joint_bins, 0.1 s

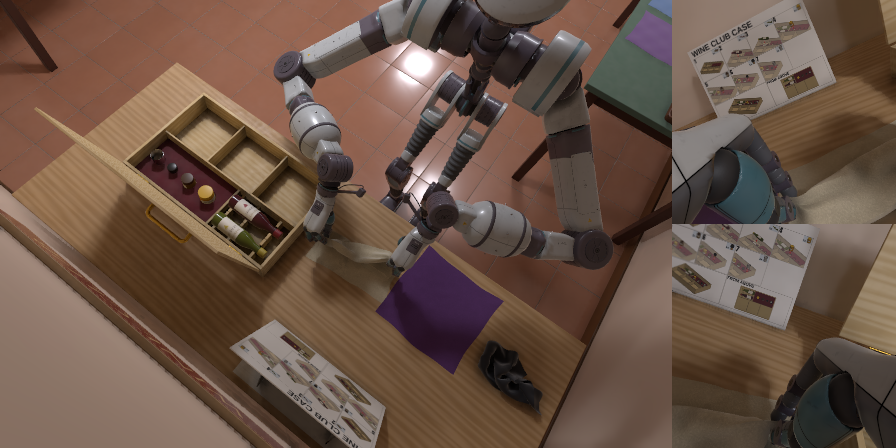R joints 64 42 -54 115 31 -75 69, 697 -95 886, 2 24 -97, 100 -9 -1, 0, tips 21 45 154, 30 63 155, 5 59 154. L joints 70 49 -61 126 29 -85 77, 640 134 915, 4 -11 -99, -99 -15 -3, 0, tips 20 -46 154, 29 -63 155, 6 -57 153. Torso joints 480. Base. Camera 1156 166 2197, -36 -18 -91, -59 80 8

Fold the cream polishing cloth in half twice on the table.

128 128 128 128 128 128 128 0 128 128 128 128 128 128 128 128 128 128 129 129 124 131 135 122 0 128 128 128 128 128 128 128 128 128 128 128 128 128
